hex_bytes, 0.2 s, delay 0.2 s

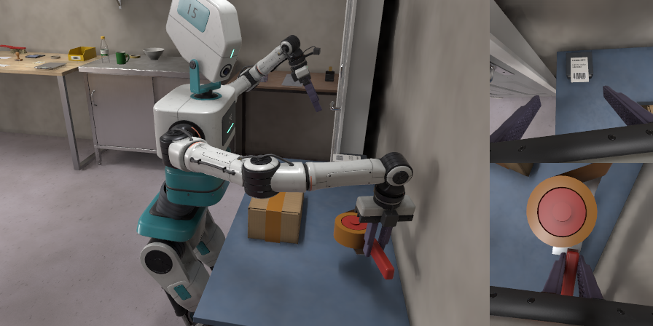R 341 652 883, -1 99 16, 100 0 7, 22. L 297 475 1628, 46 89 -4, -9 0 -100, 128. Base. Camera 773, 0 42 91, 100 -1 0

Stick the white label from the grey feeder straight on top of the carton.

7B47FD9A8800800800FFF800800800800800800000800800800
